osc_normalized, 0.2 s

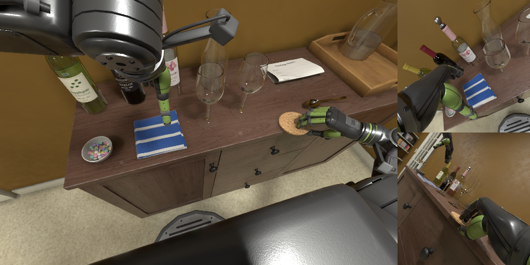R 304 -437 14, 50 51 -70, 49 50 71, 12, tips 15 34 123, 20 60 125, 4 61 125, -13 58 121, -28 59 109. L 360 -17 210, 0 0 -100, -100 0 0, 96, tips 15 12 123, 21 -106 124, 4 -106 125, -13 -107 122, -28 -104 102. Camera 88 -22 472, 53 -15 -83, -28 -96 0

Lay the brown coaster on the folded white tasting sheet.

[0.014, 0.014, 0.062, 0.000, 0.000, 0.000, 0.99, -0.002, 0.011, 0.001, 0.001, -0.011, -0.003, -0.001, -0.007, 0.003, 0.005, 0.008, 0.005, 0.006, -0.006, 0.000, 0.000, 0.000, 0.000, 0.000, 0.000, 0.000, -1.00, 0.000, 0.000, 0.000, 0.000, 0.000, 0.000, 0.000, 0.000, 0.000, 0.000, 0.000, 0.000, 0.000, 0.000, 0.000]
